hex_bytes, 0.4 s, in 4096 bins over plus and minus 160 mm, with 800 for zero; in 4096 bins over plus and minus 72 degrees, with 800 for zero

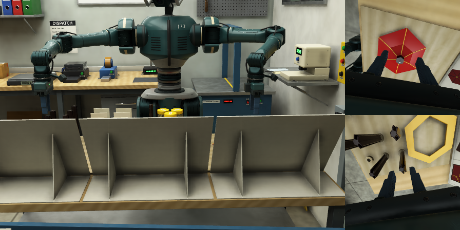R -519 399 1489, 0 100 0, 6 0 -100, 32. L 344 426 1558, 0 100 0, 1 0 -100, 62. Base. Camera 597, 0 28 96, 100 1 0

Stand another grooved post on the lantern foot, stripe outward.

81980D9927F780B827B538008008008008008006EA800800800
